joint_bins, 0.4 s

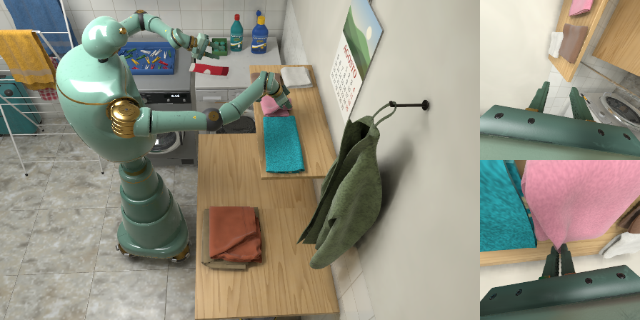R joints 79 18 -61 45 69 -80 -127, 723 -241 1300, 59 -6 -81, 10 99 0, 6. L joints 76 47 -76 124 48 -78 4, 534 128 1381, 87 -26 -42, -42 5 -91, 40. Torso joints 597. Base. Camera 0 -1224 2450, 27 54 -80, 91 -41 3

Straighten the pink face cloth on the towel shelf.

125 137 127 157 129 107 156 10 128 128 128 128 128 129 128 94 128 128 128 128
